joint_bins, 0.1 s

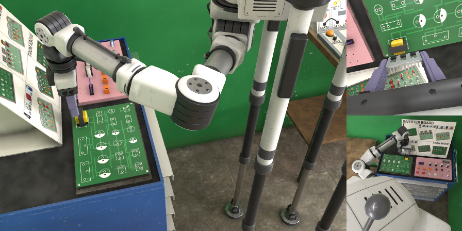R joints -81 96 77 109 -100 -100 -49, 655 201 1063, 0 0 -100, -32 95 0, 59. Torso joints 690. Base. Camera 308 914 1732, 8 -71 -70, -100 -10 -2

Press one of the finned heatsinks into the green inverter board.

121 132 132 126 125 132 137 114 127 128 128 128
